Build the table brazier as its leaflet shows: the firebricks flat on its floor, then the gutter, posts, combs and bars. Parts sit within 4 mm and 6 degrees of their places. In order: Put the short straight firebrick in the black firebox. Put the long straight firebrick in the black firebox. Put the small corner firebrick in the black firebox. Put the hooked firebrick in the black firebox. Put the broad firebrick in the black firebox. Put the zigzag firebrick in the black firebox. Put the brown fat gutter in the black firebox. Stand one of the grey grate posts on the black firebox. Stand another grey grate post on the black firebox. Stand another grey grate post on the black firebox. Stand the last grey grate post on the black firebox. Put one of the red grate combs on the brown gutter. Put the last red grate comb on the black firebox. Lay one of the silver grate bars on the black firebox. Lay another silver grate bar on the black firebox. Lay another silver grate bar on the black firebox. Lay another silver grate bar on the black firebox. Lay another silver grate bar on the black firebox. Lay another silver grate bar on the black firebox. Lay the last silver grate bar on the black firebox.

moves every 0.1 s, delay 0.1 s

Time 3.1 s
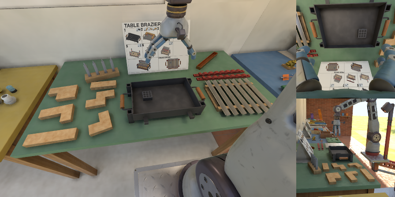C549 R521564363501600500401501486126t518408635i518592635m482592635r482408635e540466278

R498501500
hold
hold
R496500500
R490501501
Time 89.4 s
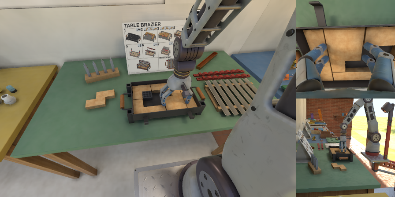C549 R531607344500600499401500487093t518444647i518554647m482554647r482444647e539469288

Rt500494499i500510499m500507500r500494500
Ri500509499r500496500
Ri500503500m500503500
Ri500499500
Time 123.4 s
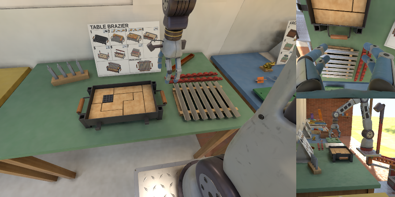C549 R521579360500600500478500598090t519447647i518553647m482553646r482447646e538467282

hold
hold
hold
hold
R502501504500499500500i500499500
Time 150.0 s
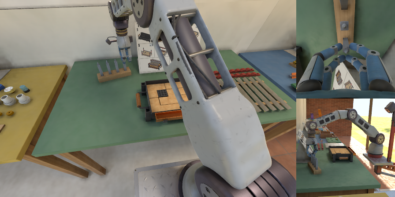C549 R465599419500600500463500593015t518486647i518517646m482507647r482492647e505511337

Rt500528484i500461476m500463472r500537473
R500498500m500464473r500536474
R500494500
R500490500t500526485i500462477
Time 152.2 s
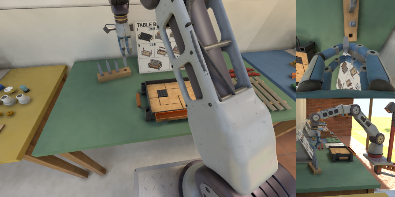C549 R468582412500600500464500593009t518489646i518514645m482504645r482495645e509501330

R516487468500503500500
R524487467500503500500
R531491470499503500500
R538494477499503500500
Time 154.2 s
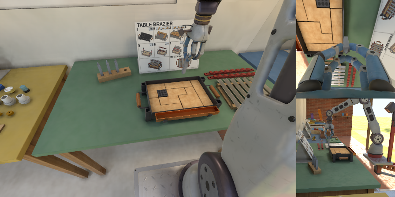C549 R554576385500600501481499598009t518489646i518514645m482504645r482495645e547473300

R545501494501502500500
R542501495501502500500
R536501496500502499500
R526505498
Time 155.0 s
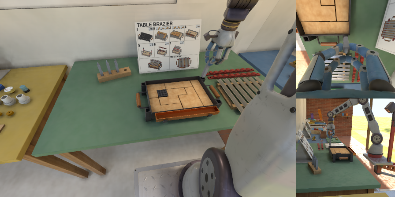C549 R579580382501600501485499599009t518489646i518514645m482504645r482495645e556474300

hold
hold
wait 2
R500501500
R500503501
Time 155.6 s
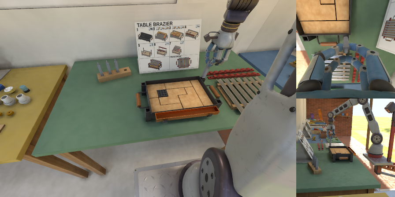C549 R579581382501600501485499599009t518489646i518514645m482504645r482495645e556474301

R500504501
R500504500
R500503500
R500504501
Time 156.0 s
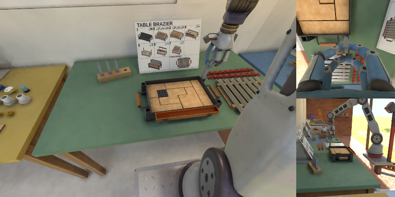C549 R579582382501600501485499599009t518489646i518514645m482504645r482495645e556474301

R499504501
R499504500
hold
hold
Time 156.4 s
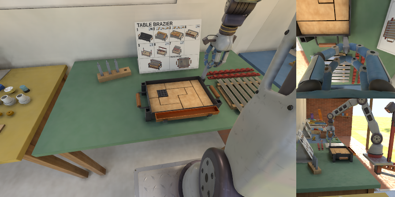C549 R579584382501600501485499599009t518489646i518514645m482504645r482495645e556475302

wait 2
R500501500
R500504500
R500506499
R500506499
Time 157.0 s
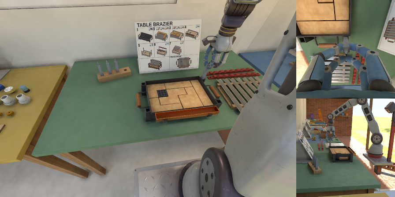C549 R579585382501600501485499599009t518489646i518514645m482504645r482495645e557475303

R500505500
R500505501
R500505500
R500506500
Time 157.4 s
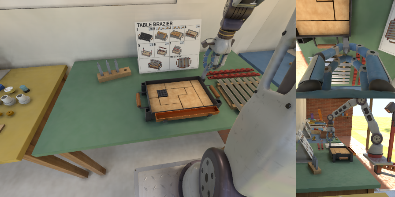C549 R579587382501600501485499599009t518489646i518514645m482504645r482495645e557476304

R500506499
R499506499
R500505500
R500505500
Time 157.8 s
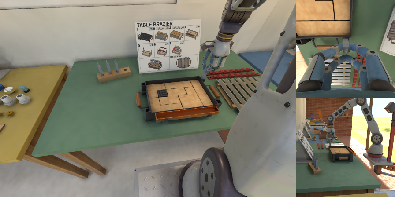C549 R579590382501600501485499599009t518489646i518514645m482504645r482495645e557476304

R500505500
R500505500
R500505500
R501505500
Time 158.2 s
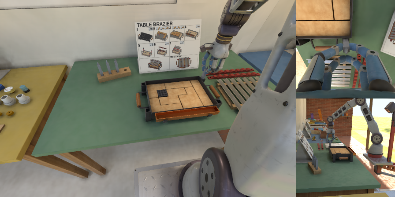C549 R579592382501600501485499599009t518489646i518514645m482504645r482495645e557477306

R501506501
R500500500
hold
R500500500
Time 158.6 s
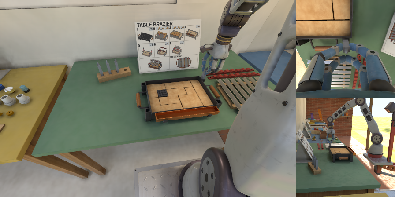C549 R579593382501600501485499599009t518489645i518514645m482504645r482495645e558477306

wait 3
Rt500521489i500468483m500470480r500530481
Rt500508496i500487495m500488494r500512494
Rt500499500i500500501m500499500r500501500
Ri500501500m500501500r500499500
R501501500500499500500
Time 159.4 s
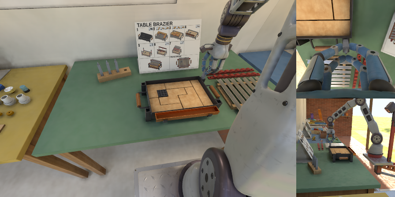C549 R579593382501600501485499599012t518487646i518515646m482506646r482493646e558477306

Rt500500499i500500499m500500499r500500499
Rt500498499i500502499m500501499r500499499
Rt500493500i500506500m500507500r500493500
Rt500489501i500511501m500515501r500486501
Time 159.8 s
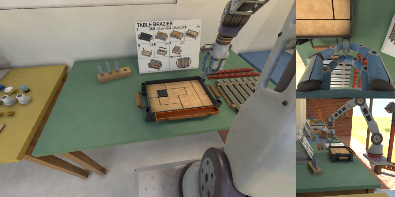C549 R579593382501600501484499599016t518485645i518518645m482507645r482492645e558477306

Rt500489501i500511501m500517501r500484501
Rt500494501i500507501
Ri500502500m500507500
Ri500499500
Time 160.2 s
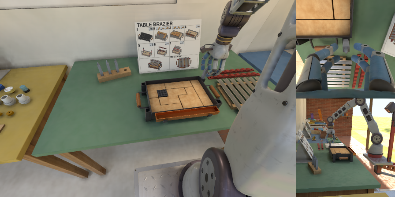C549 R579593382501600501484499599038t518474646i518528647m482524646r482476646e558477306

Ri500498500
Ri500498500r500499500
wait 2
R499495500
R499490501
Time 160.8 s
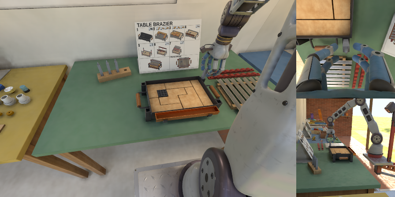C549 R579593382501600501484499599036t518474647i518526647m482526646r482474646e558477306

R499482501
R499477500t500499500i500501500m500501500r500499500
R496473499
R491474501
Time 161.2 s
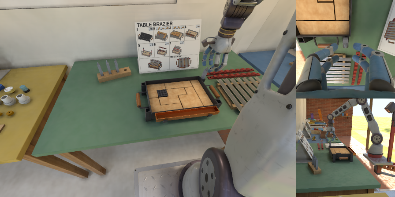C549 R579584382501600501484499599037t518473647i518527647m482526646r482474646e557475303

R476483503500499500500
R462493505500498500500
R453500507500497500500
R452502508500497501500
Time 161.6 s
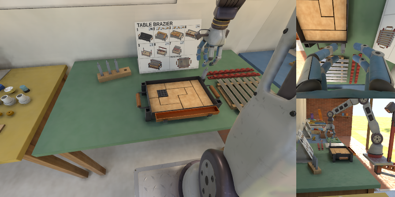C549 R567578384501600501482499598038t518473647i518527647m482527646r482473646e552473300

R450503508
R450502508500498501500
R450502509500497500500
R450501509500497500500
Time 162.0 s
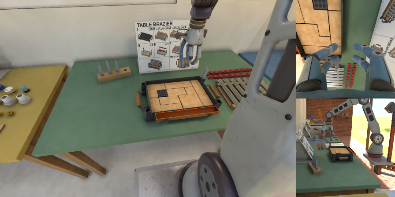C549 R546579387501600501478499598038t518473647i518527647m482527646r482473646e545474302

R449501509500497501500
R449500509500497501500
R450501508
R451500506500498501500
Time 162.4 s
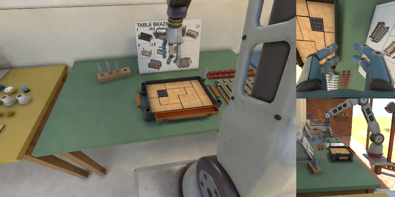C549 R524580391501600501474499597038t518473647i518527647m482527646r482473646e538476305

R450501507500497501500
R448501509500497501500t500499500m500501500r500499500
R447501509500497500500
R448501509500497500500
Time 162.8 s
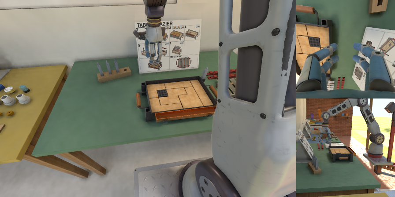C549 R503580394500600501471499596039t518473647i518527647m482527646r482473646e529479310

R450501509500497501500
R451501508500498501500
R452500508500498501500
R452500509500497501500
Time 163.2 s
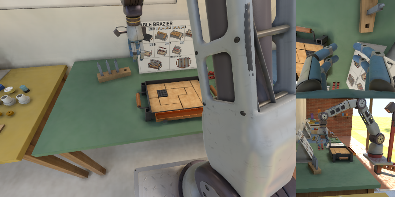C549 R481580398500600501467500594039t518472647i518527647m482528646r482472646e519485315

R453502513500497500500
R454505518500498500500
R460509525500498501500
R469511529
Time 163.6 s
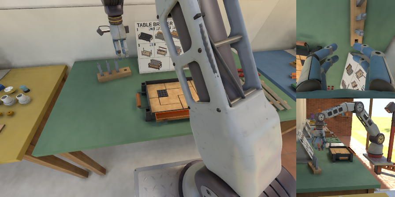C549 R462581404500600500464500593039t518472647i518527647m482528646r482472646e508495323

R478515526
R486517519
R494516511
R500513504
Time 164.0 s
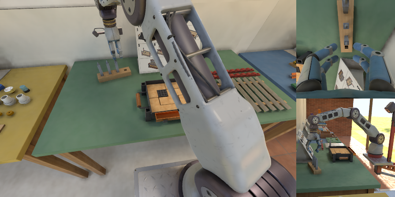C549 R453588413500600500463500593039t518472647i518527647m482528646r482472646e501509332

hold
R501502500
hold
hold
hold
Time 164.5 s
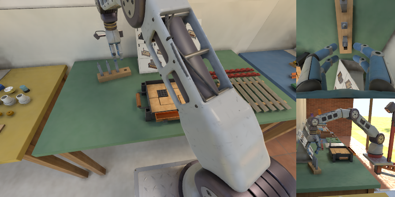C549 R454590414499600500463500593039t518472647i518527647m482528646r482472646e500510333

R500503499
R500507499t500501500m500499500r500501500
R501511499499499499500
R501513499t500502500i500498500
R501514500t500502500i500497500m500497500r500502500
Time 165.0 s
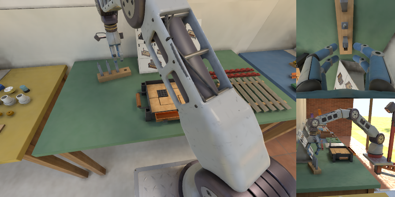C549 R454593414500600500463500593038t518473647i518527647m482527646r482473646e500511334

R500513500t500507498i500490498m500490498r500509498
R500512501t500502500i500498500m500498500r500502500
R499509501t500504499i500494499m500495499r500505499
R500505500t500498501i500503501m500503501r500498501
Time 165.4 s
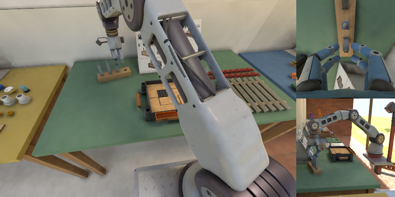C549 R454598414500600499462501593027t518478646i518521646m482521646r482478645e500513335

hold
hold
hold
Rt500502500i500498500m500499500r500501500
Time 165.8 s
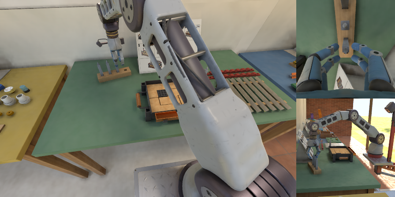C549 R454600414500600499462501593031t518476647i518523647m482524646r482477646e499513335

Rt500505500i500495500m500495500r500504500
Rt500505500
Rt500505500i500495500m500495500r500504500
Rt500505500i500495500m500495500r500504500
Rt500505500i500495500m500495500r500504500
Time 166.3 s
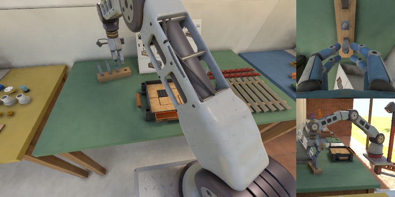C549 R454600414500600499462501593021t518482647i518519647m482519646r482480646e499513335

Rt500505500i500495500m500495500r500504500
Rt500505500i500498500m500495500r500504500
Rt500499500i500500499m500495500r500504500
Rt500499499i500500499m500495500r500504500
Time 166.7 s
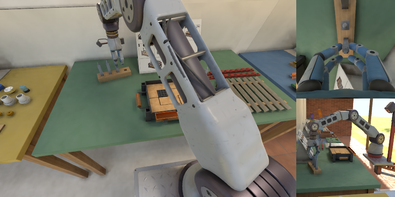C549 R454600414500600499462501593013t518486647i518516647m482513647r482485646e499513335

Rm500495500r500504500
Rm500495500r500504500
Rm500495500r500504500
Rr500505500
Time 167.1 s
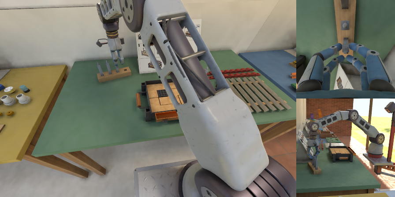C549 R454600414500600499462501593015t518485646i518516646m482507647r482490646e499513335

Rr500505500
Rt500504499i500493498m500492497r500507497
Rt500515494i500478490m500477487r500521488
Rt500525487i500465480m500465475r500533477
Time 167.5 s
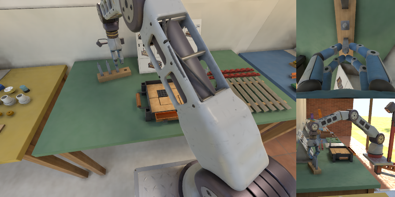C549 R454600414500600499462501593014t518485646i518515646m482506647r482493647e499513335

R500497501t500527484i500463476m500462470r500536473
R500494501t500527484i500463476m500462471r500537473
R501489500t500526485i500463477r500536474
R501485500
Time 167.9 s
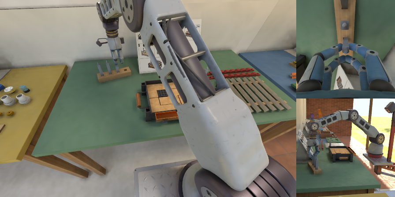C549 R454599414500600499462501593009t518488645i518513645m482503646r482494645e499513335

R500483500
R500482499
R502478495
R506474491
